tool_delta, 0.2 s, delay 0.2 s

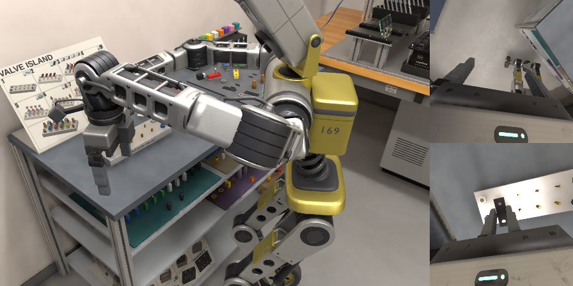R -325 722 1054, -18 97 17, 66 -1 75, 21. L -194 489 587, 0 100 0, 15 0 99, 110. Base. Camera 805, 0 59 81, 100 -1 0

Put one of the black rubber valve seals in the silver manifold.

R498496513500501500494 L500500500 B500500500
